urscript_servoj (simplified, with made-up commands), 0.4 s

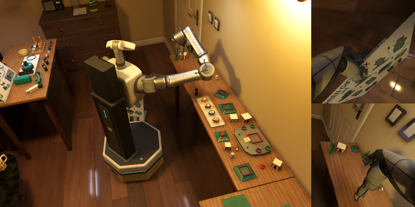R joints 79 65 -36 112 -106 102 -123, 555 -193 965, 0 0 -100, 100 0 0, 104, tips 9 -10 133, 25 112 135, 7 113 135, -11 113 131. L joints 24 60 -83 59 -97 23 -149, 360 484 247, -47 -18 -87, -81 -31 50, 0, tips 17 -43 133, 26 -58 135, 7 -55 134, -11 -52 129. Torso joints 475. Base. Camera -803 -1168 1995, 52 52 -68, 66 -75 -8
right: servoj([1.3726, 1.1312, -0.6214, 1.9488, -1.8455, 1.7853, -2.1478])
right: rq_move(0)
right: set_thumb([0.009, -0.010, 0.133])
right: set_index([0.025, 0.112, 0.135])
right: set_middle([0.007, 0.113, 0.135])
right: set_ring([-0.011, 0.113, 0.131])
left: servoj([0.4252, 1.0416, -1.4478, 1.0366, -1.6927, 0.3991, -2.5984])
left: rq_move(255)
left: set_thumb([0.017, -0.043, 0.133])
left: set_index([0.026, -0.058, 0.135])
left: set_middle([0.007, -0.055, 0.134])
left: set_ring([-0.011, -0.052, 0.129])
set_torso([0.475])
set_base([0.000, 0.000, 0.0000])

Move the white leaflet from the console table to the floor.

left: servoj([0.4136, 1.0091, -1.4320, 0.9787, -1.6433, 0.3971, -2.6688])
left: set_thumb([0.011, -0.079, 0.115])
left: set_index([0.021, -0.039, 0.126])
left: set_middle([0.006, -0.045, 0.129])
left: set_ring([-0.011, -0.048, 0.127])
